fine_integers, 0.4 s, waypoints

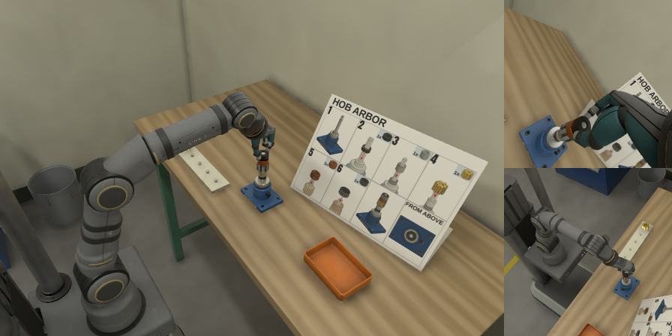R 536 18 166, 1 -1 -100, 96 27 1, 15, tips 13 20 104, 13 57 105, 6 38 52. Base. Camera 60 -607 781, 44 62 -65, 82 -57 1
53553,1776,16565,18846,24987,29,1461,1313,2047,10431,1293,5734,10511,566,3803,5246,0,0,0

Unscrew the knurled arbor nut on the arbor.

53596,1777,16591,11346,29171,40,0,1365,2855,10259,1438,4714,10254,566,3805,5236,71,-26,-9
